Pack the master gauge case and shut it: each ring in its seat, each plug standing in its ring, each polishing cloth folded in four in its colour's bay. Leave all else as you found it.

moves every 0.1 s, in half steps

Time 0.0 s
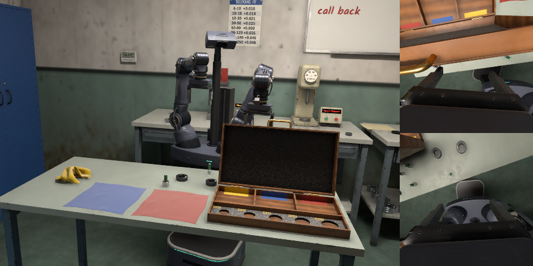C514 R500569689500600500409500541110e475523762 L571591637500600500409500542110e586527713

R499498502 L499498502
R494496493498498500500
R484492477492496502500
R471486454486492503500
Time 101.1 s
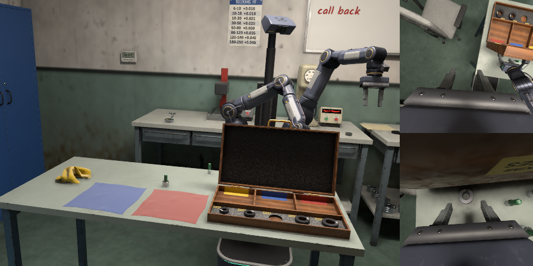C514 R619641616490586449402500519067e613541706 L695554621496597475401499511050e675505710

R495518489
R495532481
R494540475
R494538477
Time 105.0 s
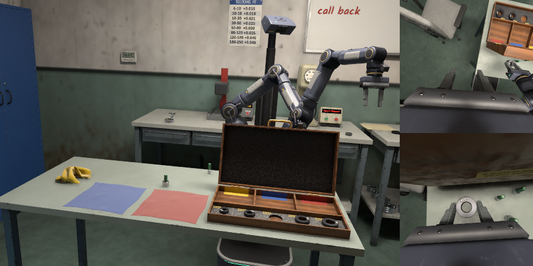C514 R619622625492586449401501517048e606528715 L694554621496597475401499511050e675505710

R493410541500498500500
R493410539500496500500
R489412533
R486414530500496500500e446454531
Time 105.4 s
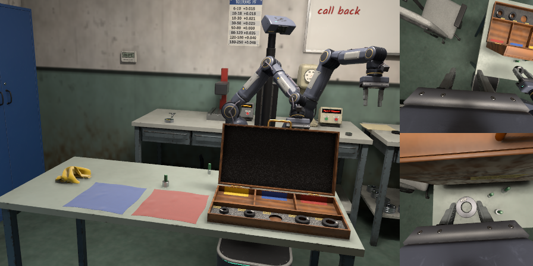C514 R617604632493586449401501514048e598517725 L694554621496597475401499511050e675505710

R483412523e438454523
R479408515498494500500e437458521
R475408508498494500500
R471408501500492500500
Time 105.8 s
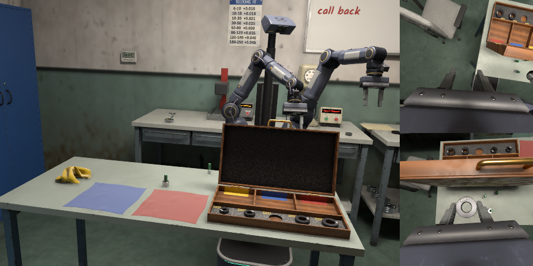C514 R613586635495586448401501510048e585508730 L694554621496597475401499511050e675505710

R467406491500492500500
R464406486500492500500
R463416484500494500500
R460422481500492500500
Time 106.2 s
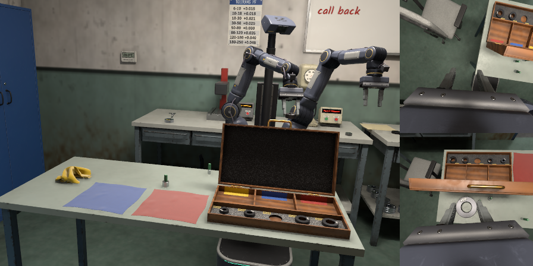C514 R606567631498586449400501505048e573504730 L694554621496597475401499511050e675505710

R454434478498492500500
R447446474498494500500
R437460470 L493500506
R430470463500498500500 L480510509500502500500
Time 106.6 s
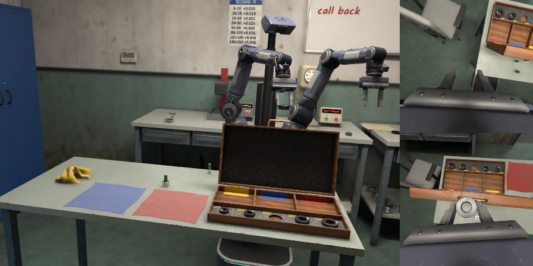C514 R595558625500586449400500501048e565502727 L694555621496597475401499511050e675505710

R423482463 L460524515500502500503
R419492460 L441540520502504500500
R414498459498498500500 L427552523502506500500
R417500460 L424554524
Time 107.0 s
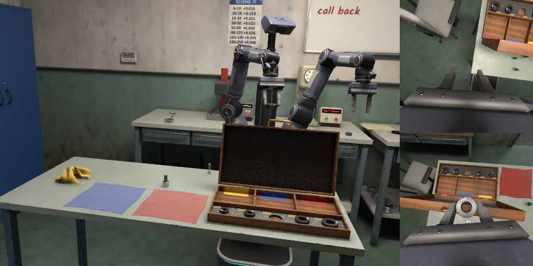C514 R578557616500586448400500499048e558502722 L682564624496597476401499514052e675504715

R414498459 L422554527502504500503
R415496461500498500500 L426550526502506500495
R421498463 L427552523502506500494
R435496470e488506474 L423554522500506500500
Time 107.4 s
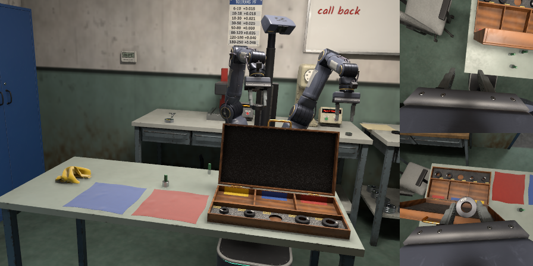C514 R562557607501586449400500498048e552503716 L666575629496597477402500517053e675504719

R456496480 L421554523502506500504
R480496492 L425554524502506500500
L425556524
L425554524500504500500
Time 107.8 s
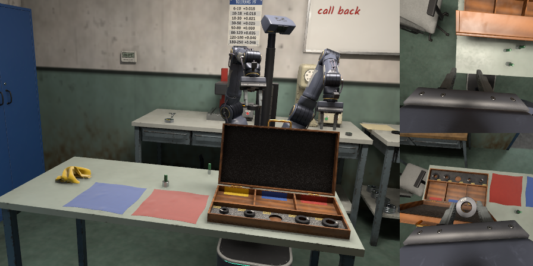C514 R558556605501586449400500498048e552503713 L651587633496597478402500520047e675504717

L427552521502506500500
L423554522502506500500
L421552523502506500503
L422552527
